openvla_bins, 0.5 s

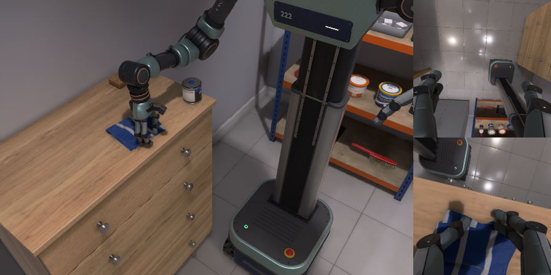R -185 -7 1230, 12 77 62, -35 62 -70, 38, tips 0 -28 146, 12 27 146, -12 27 146. L 402 -6 697, 1 73 69, -80 -41 45, 126, tips 0 75 145, 12 -74 147, -12 -74 147. Camera 854, -1 -73 -68

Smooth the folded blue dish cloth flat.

127 131 125 128 128 128 129 128 116 128 128 136 128 128 138 128 128 128 128 128 128 128 255 128 128 128 128 128 128 128 128 128
